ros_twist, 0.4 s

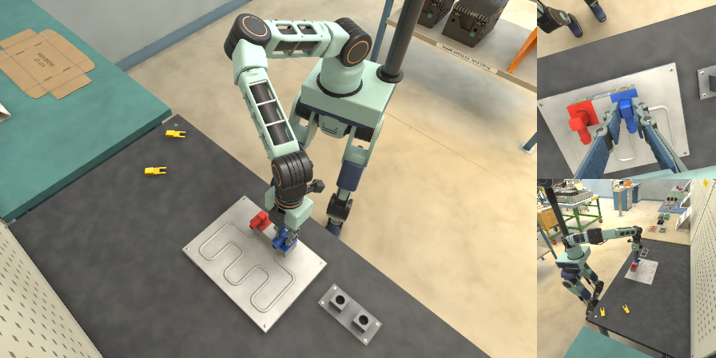R 576 72 85, 1 0 -100, 28 96 0, 21. Base. Camera 980 229 955, -51 -26 -82, -46 89 0

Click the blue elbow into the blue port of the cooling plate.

twist: {linear: {x: 0.000, y: 0.000, z: -0.005}, angular: {x: 0.00, y: 0.01, z: 0.00}}
gripper: {position: 0.038}
cmd_vel: {linear: {x: 0.000, y: 0.000}, angular: {z: 0.000}}
